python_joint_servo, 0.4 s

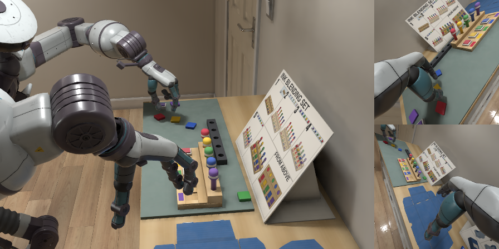R joints 88 112 -35 101 127 -74 -32, 499 -637 291, 0 0 -100, 87 50 0, 119, tips 21 -14 152, 30 130 154, 6 130 155. L joints 126 64 -84 129 69 -62 38, 654 154 85, 6 -2 -100, -84 54 -6, 21, tips 21 -29 153, 22 -87 155, 9 -54 93. Torso joints 281. Base. Camera 443 -1235 763, 18 86 -48, 98 -22 -3
right.servo_j([1.538, 1.959, -0.603, 1.759, 2.217, -1.297, -0.561])
right.gripper.move(0.119)
right.move_thumb(0.021, -0.014, 0.152)
right.move_index(0.030, 0.130, 0.154)
right.move_middle(0.006, 0.130, 0.155)
left.servo_j([2.194, 1.116, -1.458, 2.259, 1.212, -1.074, 0.661])
left.gripper.move(0.021)
left.move_thumb(0.021, -0.029, 0.153)
left.move_index(0.022, -0.087, 0.155)
left.move_middle(0.009, -0.054, 0.093)
torso.move(0.281)
base.move(0.000, 0.000, 0.000)

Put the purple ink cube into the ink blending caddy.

right.servo_j([1.536, 1.959, -0.604, 1.761, 2.215, -1.296, -0.560])
right.move_thumb(0.021, -0.013, 0.152)
left.servo_j([2.165, 1.288, -1.441, 2.271, 1.138, -1.125, 0.797])
left.move_index(0.022, -0.086, 0.155)
torso.move(0.282)
